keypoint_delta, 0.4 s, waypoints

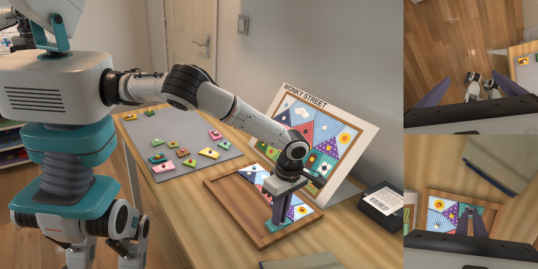R 224 634 572, 0 100 0, -84 0 -55, 13. L -686 406 1159, 0 100 0, 93 0 37, 128. Base. Camera 1451, 0 52 86, 100 0 0

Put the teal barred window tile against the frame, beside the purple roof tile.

R502500498488500494510500508 L499500500502499497500501501 B500500500
